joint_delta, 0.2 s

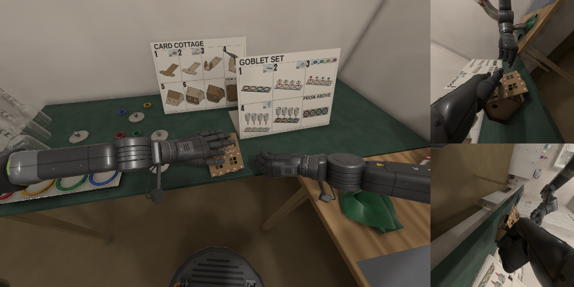R joints 114 66 -131 126 6 2 -6, 467 -135 41, 82 33 -47, -41 91 -9, 0, tips 22 44 80, 17 48 125, 6 43 74, -10 40 66, -23 39 60. L joints 88 56 -90 132 45 -32 16, 443 54 64, 43 -22 -88, -24 91 -35, 12, tips 54 -101 79, 20 -105 124, 4 -151 105, -18 -144 98, -40 -122 87. Torso joints 177. Base. Head 3 40. Camera 162 4 473, 64 4 -77, 5 -100 -1

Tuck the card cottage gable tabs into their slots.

R499501500500500500500500t501500500i500500500m500500501r500500500l500500500 L498499497495500502496502t500500500i495495498m500497496r500500500l500499498 B500500500
